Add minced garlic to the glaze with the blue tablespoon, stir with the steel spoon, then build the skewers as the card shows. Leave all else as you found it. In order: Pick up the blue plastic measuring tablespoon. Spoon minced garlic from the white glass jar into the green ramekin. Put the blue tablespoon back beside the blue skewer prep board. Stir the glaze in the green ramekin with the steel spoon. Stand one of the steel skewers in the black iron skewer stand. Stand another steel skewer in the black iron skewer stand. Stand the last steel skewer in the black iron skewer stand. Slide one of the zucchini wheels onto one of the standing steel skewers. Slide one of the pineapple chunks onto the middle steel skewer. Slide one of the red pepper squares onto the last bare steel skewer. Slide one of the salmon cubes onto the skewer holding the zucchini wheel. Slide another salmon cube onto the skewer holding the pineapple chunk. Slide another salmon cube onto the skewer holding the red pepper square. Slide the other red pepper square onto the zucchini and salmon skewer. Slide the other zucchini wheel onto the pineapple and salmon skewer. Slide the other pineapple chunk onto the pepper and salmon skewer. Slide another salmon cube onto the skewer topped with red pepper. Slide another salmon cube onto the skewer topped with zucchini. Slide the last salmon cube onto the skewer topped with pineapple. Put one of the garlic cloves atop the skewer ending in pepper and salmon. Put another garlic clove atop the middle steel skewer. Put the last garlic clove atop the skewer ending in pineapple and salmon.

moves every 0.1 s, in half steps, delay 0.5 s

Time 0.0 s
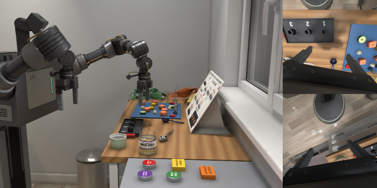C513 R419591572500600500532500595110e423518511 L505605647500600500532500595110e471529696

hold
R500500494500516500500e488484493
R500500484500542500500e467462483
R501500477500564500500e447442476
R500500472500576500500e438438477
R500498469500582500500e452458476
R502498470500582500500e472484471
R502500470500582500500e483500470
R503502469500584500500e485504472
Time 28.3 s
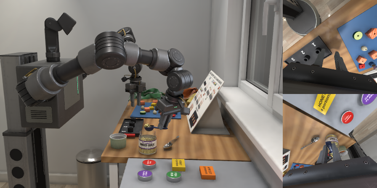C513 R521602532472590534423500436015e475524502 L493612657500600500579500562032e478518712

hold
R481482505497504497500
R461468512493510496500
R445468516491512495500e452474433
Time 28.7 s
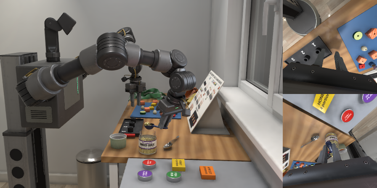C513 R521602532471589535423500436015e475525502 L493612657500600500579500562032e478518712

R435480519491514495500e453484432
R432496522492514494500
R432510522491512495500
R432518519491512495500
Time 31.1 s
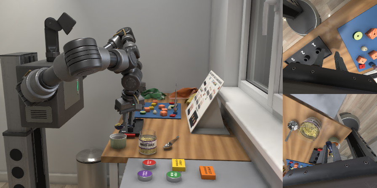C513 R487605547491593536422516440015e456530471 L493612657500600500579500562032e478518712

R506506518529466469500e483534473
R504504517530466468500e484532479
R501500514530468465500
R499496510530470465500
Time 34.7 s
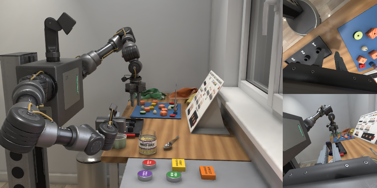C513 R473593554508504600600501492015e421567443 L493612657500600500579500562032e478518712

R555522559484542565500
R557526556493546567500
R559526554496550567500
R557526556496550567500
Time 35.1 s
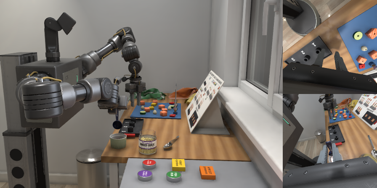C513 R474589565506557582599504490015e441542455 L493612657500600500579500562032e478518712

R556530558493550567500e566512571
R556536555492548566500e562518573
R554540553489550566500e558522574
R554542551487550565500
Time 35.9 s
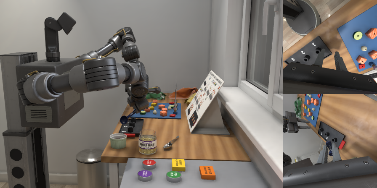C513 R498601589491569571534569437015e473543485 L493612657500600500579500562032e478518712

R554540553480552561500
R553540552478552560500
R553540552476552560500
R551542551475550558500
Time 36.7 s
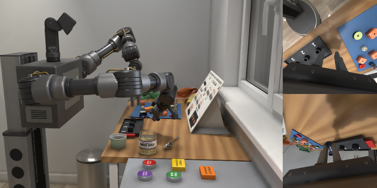C513 R520618610476572565428532438015e489557525 L493612657500600500579500562032e478518712

R501524498
hold
hold
R500500500500500500500
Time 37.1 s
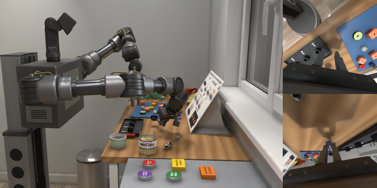C513 R528628618470572563410500457015e489564545 L493612657500600500579500562032e478518712

R500500500500500500517
hold
hold
hold
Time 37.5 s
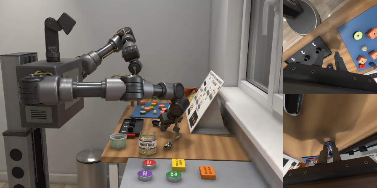C513 R528632618470572563410500457015e489565546 L493612657500600500579500562032e478518712

R500494497
R499466486
R493440471497500497500
R471440444490498494500
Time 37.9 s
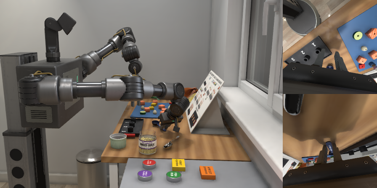C513 R528632618470572563410500457031e489565546 L493612657500600500579500562032e478518712

R442458423484494492500e497452385
R426472407481492489500e489458373
R422480406479492488500e481462385
R424484407479492488500e476464401
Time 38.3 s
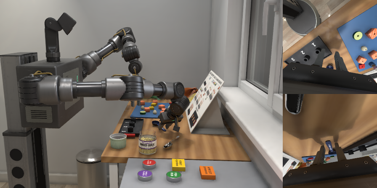C513 R528628617471572563409500457032e490561541 L493612657500600500579500562032e478518712

R421482408478492489500e471458410
R422482406478492489500
R423482405478492489500
R428484403479492488500
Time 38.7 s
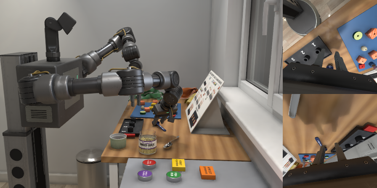C513 R517620601474581553411502454032e488553517 L493612657500600500579500562032e479518712

R430486400479492488500
R437488395478492489500
R443490390478492489500e448448444
R452492386478492489500e441440446
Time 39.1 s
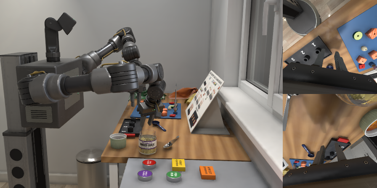C513 R501616582480590539414503450032e481544500 L493612657500600500579500562032e478518712

R457492383478492489500e436440449
R464496381478494489500e435450450
R471498382478494489500e435456453
R478498398481494492500e443464465
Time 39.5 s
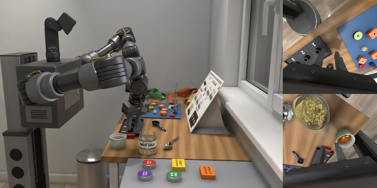C513 R487613561488596524417503445032e471537486 L493612657500600500579500562032e478518712

R486498420485496493500e455478473
R492500454490498497500
hold
R501500498
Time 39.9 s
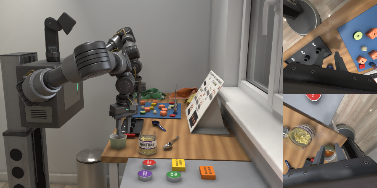C513 R479612537496600509420502441032e458526474 L493612657500600500579500562032e478518712

R502500501500500500500
hold
L501500496500500500504
L519502477500504500500
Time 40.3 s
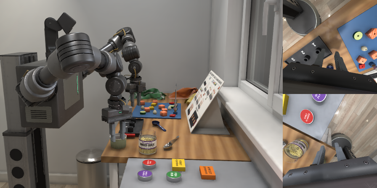C513 R476612523500600500421500438032e452523470 L493612657500600500579500562032e478518712

L540504458500508500500
L557506438500510500500
R501500498 L566508427500512500500
L570508423500514500500e542504413
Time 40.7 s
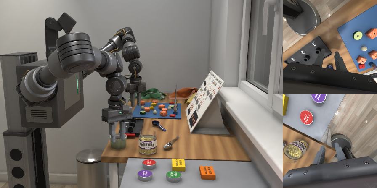C513 R477612523500600500421500438032e452523470 L493612657500600500579500562032e479518712

L569508424498514499500e536504413
L569510424500512497504
L569510424500512497500
L569514424500514500500
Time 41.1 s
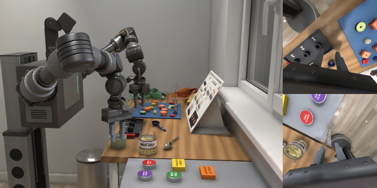C513 R477612523500600500421500438032e452523471 L502613648499600500582500557036e486519700

L565518429498512499500
L547532450498508499500
L523542475500504497500
L509534492500502497503
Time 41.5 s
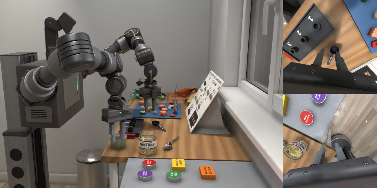C513 R477612523500600500421500438032e452523471 L516615632500600500587500549040e493521681

hold
hold
L500498500500500500495
hold
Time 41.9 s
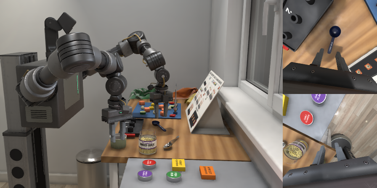C513 R477612523500600500421500438032e452523471 L527620619499600500590501543040e498527668

L499500502
hold
hold
hold
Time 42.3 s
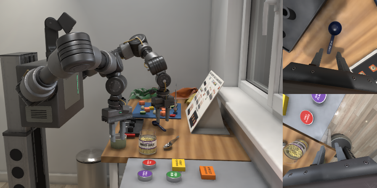C513 R477612523500600500421500438032e452523471 L528623619500600500591500542043e498528668

L500516500e501504496
L500534500500502500500
L498542499
L500540500
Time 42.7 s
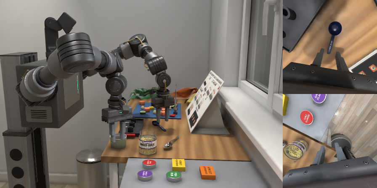C513 R477612523500600500421500438032e452523470 L528623619500600500591500542038e499528668

L500536500
L500526500
L498514499
hold
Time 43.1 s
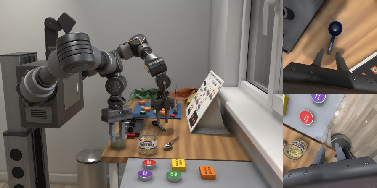C513 R477612523500600500421500438032e452523470 L528626619500600500591500542038e499530667

hold
L499500502500500500462
hold
hold
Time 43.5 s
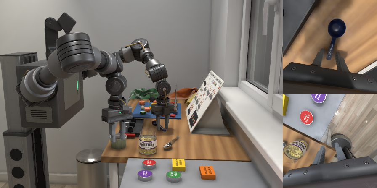C513 R477612523500600500421500438032e452523470 L528634619500600500591500541038e501535667

hold
hold
hold
L500494500
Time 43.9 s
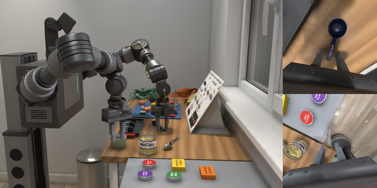C513 R477612523500600500421500438032e452523470 L527634619500600500591500541029e501535667

L505466504500496500500
L509436511500490500500
L519438521500478500500
L527458533500468500500e490478518
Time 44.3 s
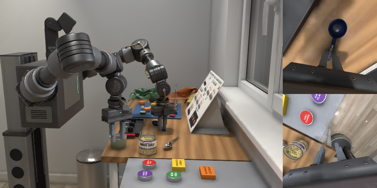C513 R477612523500600500421500438032e452523470 L527634619500600500591500541015e501535667

L535476540500460500500e495490519
L538480539500460500500
L535486540500460500500
L533490541500460500500
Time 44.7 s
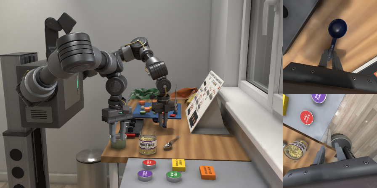C513 R477612523500600500421500438032e452523470 L529626620500600500589500546015e499530669

L535496540500460500500
L535502540500460500500
L535510540500460500500
L535514540501460498500
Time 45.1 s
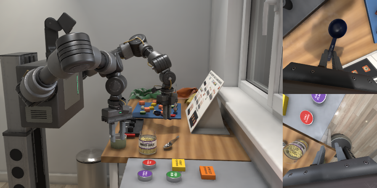C513 R477612523500600500421500438032e452523470 L536621628500600500573500568015e498529674

L535518540503460500500
L534518537500462500500
L528518532500468500500
L522512524501474498500e503510500
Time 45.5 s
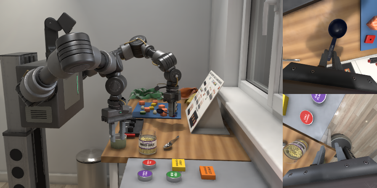C513 R477612523500600500421500438032e451523470 L542620635500600499554501584015e499531676

L511508515
L505500504500496500500
hold
hold
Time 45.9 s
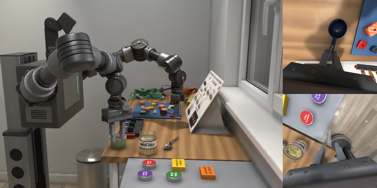C513 R477612523500600500421500438032e452523470 L550624644500600500525500597015e501537677

L500520500
L500540500
L500546500
L500536500
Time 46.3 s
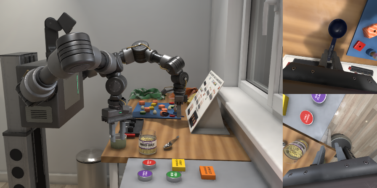C513 R477612523500600500421500438032e452523470 L552625647500600500516500599015e501538677

L500520500
hold
hold
hold
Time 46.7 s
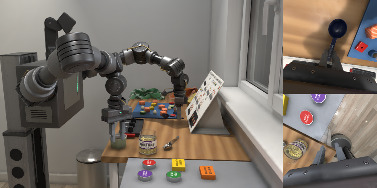C513 R477612523500600500421500438032e452523470 L552630647499600500516500599015e502542677

L500500500500500500517
hold
hold
hold
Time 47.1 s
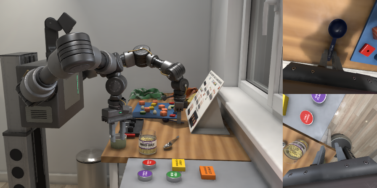C513 R477612523500600500421500438032e452523470 L553634647500600500516500599015e502544677

L498494499
L498464496498502499500
L497436487495510496500
L495440456484534492500e485456521
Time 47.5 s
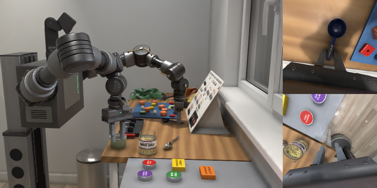C513 R477612523500600500421500438032e452523470 L553634647500600500516500599032e502544677

L489464423473558485500
L486482402466574482500
L485488399464576480500
L485488396464578480500
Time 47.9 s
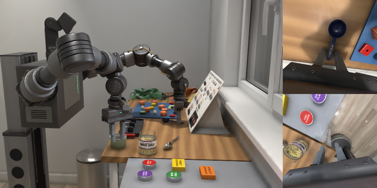C513 R477612523500600500421500438032e452523470 L553629646500600499517501599032e501539678

L481488395463578482503e503516505
L480486397463578482500e506518492
L480486400464576480500e508520484
L478486398463576479496
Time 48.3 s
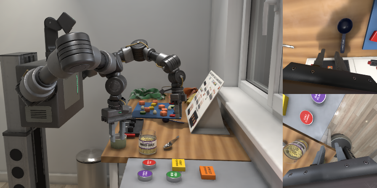C513 R477612523500600500421500438032e452523470 L550622630506598479556514582032e499537684

L477486400463576482500
L476486401463578482500
L476492407466572482505
L479516425475552487500
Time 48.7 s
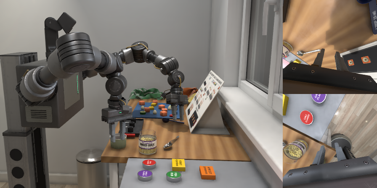C513 R477612523500600500421500438032e452523470 L547619609500589454592519536035e501540683

L483536449485528493500
L489534475
L496514492
L502500501498500499500
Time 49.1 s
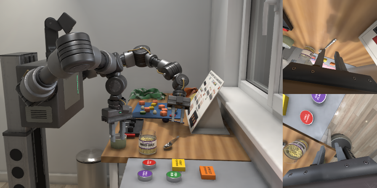C513 R477612523500600500421500438032e452523471 L543617592483577439598510486031e503544675

hold
L500500500
L498502499
L497516495
